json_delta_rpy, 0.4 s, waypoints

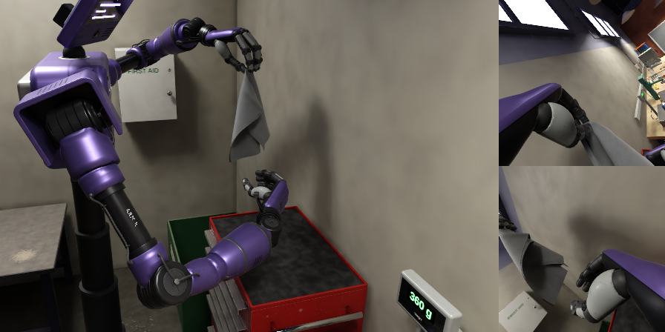R 670 -8 357, -31 95 5, 94 30 16, 42, tips 26 47 218, 37 116 219, 7 116 220, -22 117 213, -48 119 191. L 677 115 793, 39 -49 -78, -47 62 -63, 0, tips 28 -75 215, 37 -100 219, 7 -100 218, -21 -96 213, -48 -99 191. Camera 160 -1558 1049, 28 89 -36, 95 -30 1

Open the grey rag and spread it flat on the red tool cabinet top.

{"right": {"position": {"x": -2.9, "y": 29.0, "z": -4.6}, "rotation": {"roll": 0.8, "pitch": 1.8, "yaw": 6.2}, "grip": 0.19, "thumb": {"thumb_x": 0.1, "thumb_y": 6.4, "thumb_z": -0.5}, "index": {"index_x": 0.0, "index_y": -6.4, "index_z": -0.5}, "middle": {"middle_x": 0.0, "middle_y": -5.3, "middle_z": -0.6}, "ring": {"ring_x": 0.0, "ring_y": -4.8, "ring_z": 0.0}, "little": {"little_x": 0.0, "little_y": -3.2, "little_z": 0.0}}, "left": {"position": {"x": -5.5, "y": -17.3, "z": 0.7}, "rotation": {"roll": -0.8, "pitch": 0.2, "yaw": -16.5}, "thumb": {"thumb_x": 1.2, "thumb_y": -21.6, "thumb_z": -8.5}, "index": {"index_x": -1.1, "index_y": 16.9, "index_z": -6.5}, "middle": {"middle_x": 0.3, "middle_y": 5.4, "middle_z": -2.4}}}
